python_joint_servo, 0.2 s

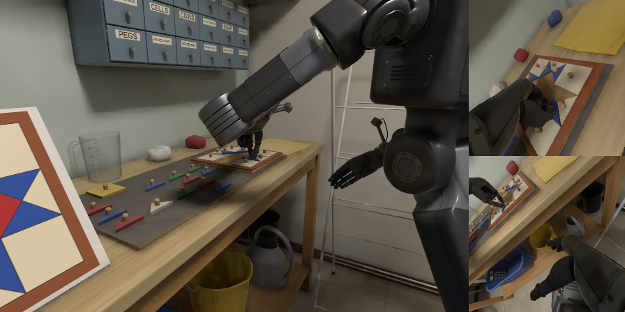R joints -16 26 -28 118 43 -46 57, 255 -8 -9, -21 87 -45, 91 0 -42, 96, tips 15 -12 123, 21 106 124, 4 106 125, -13 107 122, -28 104 102. L joints 36 44 -53 107 24 -74 57, 481 211 46, 0 0 -100, -100 -8 0, 1, tips 15 -35 124, 16 -58 125, 7 -44 68, -10 -41 61, -22 -40 55. Torso joints 396. Base. Camera -390 665 305, 88 -39 -26, -41 -91 -1
right.servo_j([-0.278, 0.446, -0.491, 2.055, 0.745, -0.794, 0.999])
right.gripper.move(0.096)
right.move_thumb(0.015, -0.012, 0.123)
right.move_index(0.021, 0.106, 0.124)
right.move_middle(0.004, 0.106, 0.125)
right.move_ring(-0.013, 0.107, 0.122)
right.move_little(-0.028, 0.104, 0.102)
left.servo_j([0.635, 0.760, -0.927, 1.873, 0.413, -1.287, 1.000])
left.gripper.move(0.001)
left.move_thumb(0.015, -0.035, 0.124)
left.move_index(0.016, -0.058, 0.125)
left.move_middle(0.007, -0.044, 0.068)
left.move_ring(-0.010, -0.041, 0.061)
left.move_little(-0.022, -0.040, 0.055)
torso.move(0.396)
base.move(0.000, 0.000, 0.000)

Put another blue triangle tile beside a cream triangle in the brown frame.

left.servo_j([0.627, 0.764, -0.928, 1.879, 0.408, -1.284, 1.006])
left.gripper.move(0.000)
left.move_thumb(0.015, -0.038, 0.123)
left.move_index(0.016, -0.055, 0.124)
left.move_middle(0.007, -0.044, 0.069)
left.move_ring(-0.010, -0.040, 0.061)
left.move_little(-0.021, -0.040, 0.055)
